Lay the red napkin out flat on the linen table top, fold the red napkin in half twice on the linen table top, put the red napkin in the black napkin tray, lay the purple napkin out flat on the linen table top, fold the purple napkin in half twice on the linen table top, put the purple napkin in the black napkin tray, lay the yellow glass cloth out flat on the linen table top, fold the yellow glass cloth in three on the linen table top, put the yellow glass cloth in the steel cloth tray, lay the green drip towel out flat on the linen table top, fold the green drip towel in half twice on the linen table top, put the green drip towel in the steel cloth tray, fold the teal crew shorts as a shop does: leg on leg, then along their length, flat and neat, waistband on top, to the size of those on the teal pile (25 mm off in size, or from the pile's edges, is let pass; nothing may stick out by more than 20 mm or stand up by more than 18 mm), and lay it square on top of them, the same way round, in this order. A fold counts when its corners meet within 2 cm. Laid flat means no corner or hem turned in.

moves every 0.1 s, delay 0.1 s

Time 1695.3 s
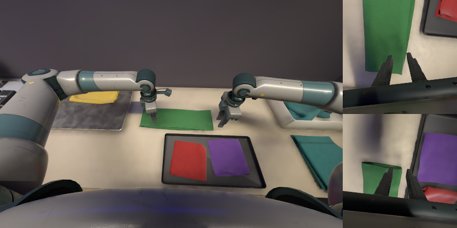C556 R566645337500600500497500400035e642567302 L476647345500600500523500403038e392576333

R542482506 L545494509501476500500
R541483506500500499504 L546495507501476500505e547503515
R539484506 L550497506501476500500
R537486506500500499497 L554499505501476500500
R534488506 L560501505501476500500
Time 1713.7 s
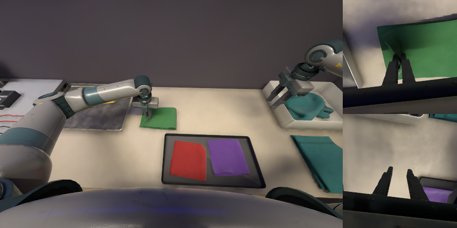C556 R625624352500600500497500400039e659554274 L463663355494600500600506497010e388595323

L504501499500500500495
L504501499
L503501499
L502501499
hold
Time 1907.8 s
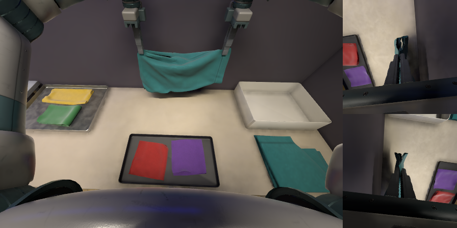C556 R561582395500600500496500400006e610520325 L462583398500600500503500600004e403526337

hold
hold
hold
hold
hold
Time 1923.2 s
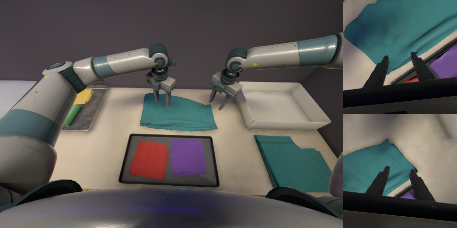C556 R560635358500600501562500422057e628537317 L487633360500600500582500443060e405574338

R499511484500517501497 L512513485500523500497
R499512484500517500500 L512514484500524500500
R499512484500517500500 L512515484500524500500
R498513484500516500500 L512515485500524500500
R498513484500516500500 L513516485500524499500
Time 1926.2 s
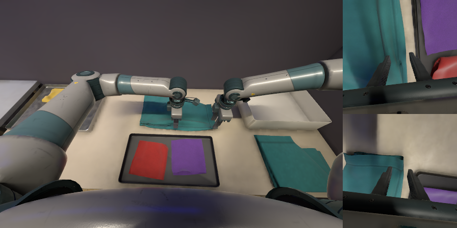C556 R559654340500600501497501400043e631549316 L505655341500600501497501400045e420584340

R498527496 L503528496
R498524497503500500500 L501524498502500500500
R499518499 L500518499
R499513499 L499513499501500500500
R500507499 L499507499
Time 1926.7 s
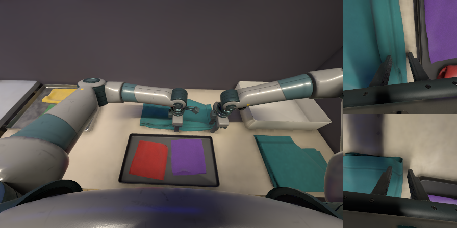C556 R559665339500600506497506400043e630556316 L506666340500600504497504400045e422590338

R499503499
hold
L499500499
hold
hold
R499499498500500500494 L499499498500500500494
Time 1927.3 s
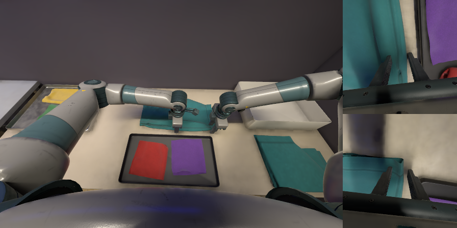C556 R559667339500600506497506400043e630558316 L506668340500600505497505400045e422592337

R499499498500500500488e498497502 L499499497500500500488
R499499496 L499499496
R499499496500500500493 L499499495500500500490
R499499495 L500500495500500500490
R499499495500500500495 L499500494500500500496
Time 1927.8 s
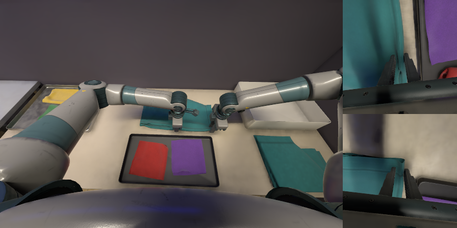C556 R559668338500600506497506400024e630557317 L506669340500600505497505400023e422592337

R499499495 L499500494
R499500495500500500493 L499500494500500500493
R499499495 L499500494
R499499494500500500497 L499500494500500500495
R499499494 L499500494
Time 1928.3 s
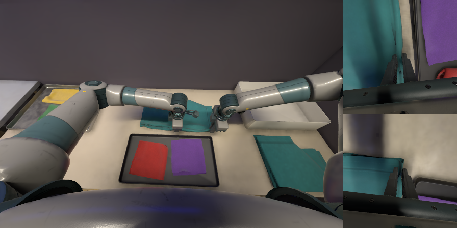C556 R559668336500600506497506400008e630558316 L506669338500600505497505400012e422593337

R499500494500500500495 L499500494500500500494
R499500494 L499500494500500500494
R499499495 L499500494500500500495
R500499496 L499500495499500500495
R500500497 L499500496499500500495
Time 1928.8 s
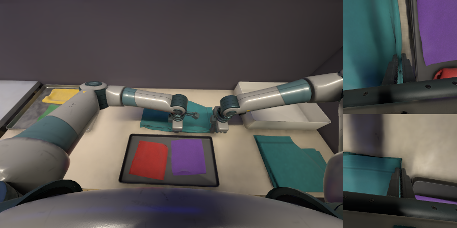C556 R558668334500600506497506400004e631558316 L506669336500600505497505400011e422593337

hold
hold
R499499499
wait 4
R499495499501500499500 L499496499501500499500
R499491500502500499500 L499491500502500499500
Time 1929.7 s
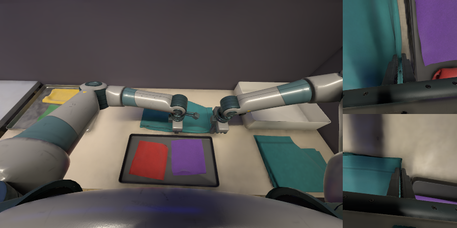C556 R559668334500600506497506400004e631558316 L506669335500600505497505400011e422593337

R499484501503500499500 L499483501504500500500
R500479502504500500500 L499477503505500500500
R500476504505500500500 L500474504506500500500
R500474506505500500500e504485497 L500473506506500500500
R499474507505500499500 L500473507506500500500
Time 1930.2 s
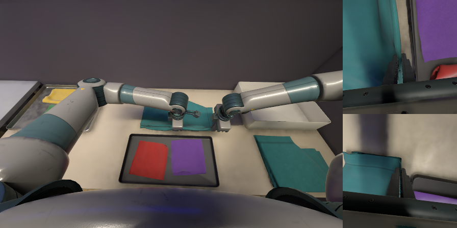C556 R559661335500599511497511401004e632556314 L506661336500599511497511401011e422590338

R499475508505500499500 L499474508505500500500
R499478508504500499500 L499477508504500500500
R499483507503500500500 L499483506503500500500
R499489504502500500500 L499489504
hold
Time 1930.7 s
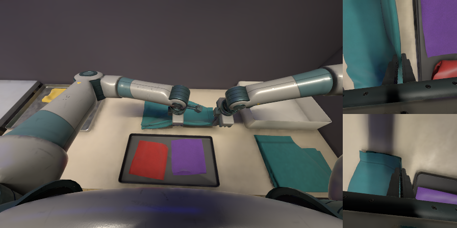C556 R559651339501599517497517402004e634549313 L506651340500599517497517402011e422583340

hold
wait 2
R499503497501500500500 L499502497501500500500
R499507494 L499507495e500502499
R499514490502500500500 L499513492502500500500
R499519488 L499518491
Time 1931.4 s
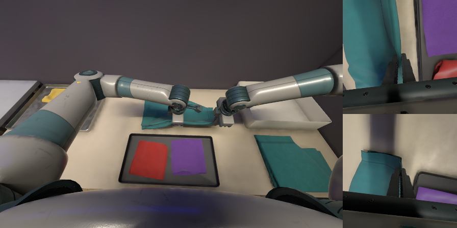C556 R559651339501598518497518402004e634550313 L506652340500598518497518402011e422583340

R499523487502500500500e497518502 L499522490502500499500
R499523488502500500500 L499524491502500499500
R499522490503500500500 L499524492503500499500
R499520492 L499521494
R499517494502500500500 L499517496502500500500
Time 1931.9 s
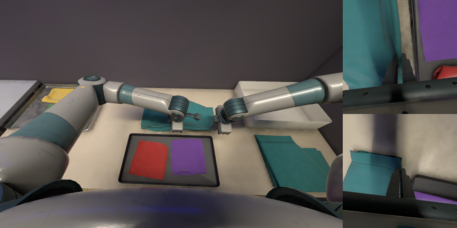C556 R559660334501598521497521402004e633556313 L506660336501598520497520402011e422589338

R499513496 L499513497502500500500
L499508499
R499503498501500500500
hold
hold
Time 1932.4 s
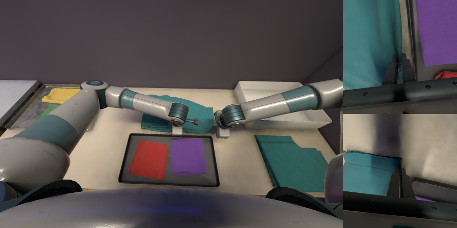C556 R558665333500597523497523403004e633561313 L506666336501597523497523403011e423592337

hold
R500499502500500499515 L499499502500500500515
R500497504500500499522 L499497504
R499490503 L499490502
R499481499500500500503 L500482499500500500504
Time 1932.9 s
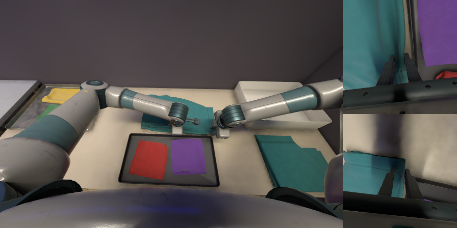C556 R559665334501597523497523403026e633561313 L506666336501597523497523403026e423592337

R499474496e503483498 L500474496
R499469496500500500512 L500468496500500500511
R499462500 L500462499
R498458504500498500506e503468498 L499458504500498500507e501486505
R498460507499492498500 L498460509499492499500e498476508
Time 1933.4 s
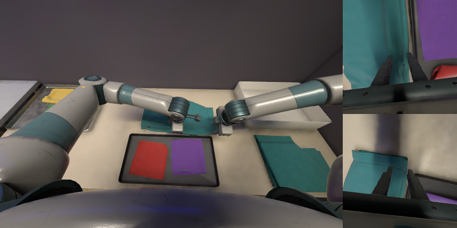C556 R558656333501597523497523403041e635555312 L506656336501597523497523403041e423587339

R498466509498485497507 L494466511498485497507
R497472511498480496500 L491472514498480496500
R496476512497478496507 L488476515497477496506
R495478514497477495500 L485479517497477496500
R494480515497477495507 L482481519497477496507
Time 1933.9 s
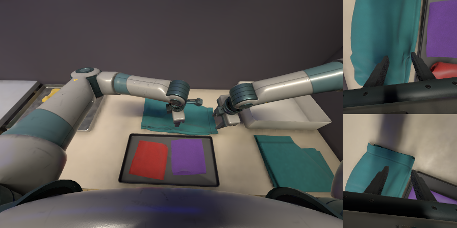C556 R558642337500598521517521404061e634542312 L504643341500598521517520404061e421580341

R493482516498477496500 L480483520498477496500
R492484517498477496507e488479507 L479485521498477496507
R492486517498477496500 L480487522498477496500
R492487517497477495506 L480488522497477496507
R492489518498477495500 L481490523498477496500
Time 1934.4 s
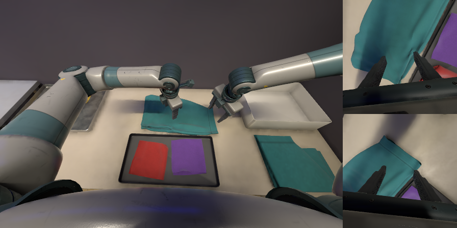C556 R555635344500599517549515414075e630533314 L497635350500599517549515414075e413578340

R492492518498477496506 L481492523498477496505
R492493518499477496500 L482494523499477496500
R492494518499477496505 L483494524500476496505
R491495518500476496500e485493511 L484495525500476496500
R491495519500476497505 L485495527500477497505
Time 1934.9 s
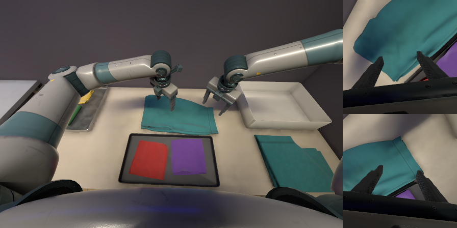C556 R552632352501599514575509434092e625528318 L489632359500599514575509435092e406578338

R490496520500477497500 L485496527500477497500
R490496521500477497505 L484496528500477497506
R489497521500477497500 L484496528501477497500
R489497521500477496505 L485496529501477497505
R489497521501477496500 L486497530501477497500
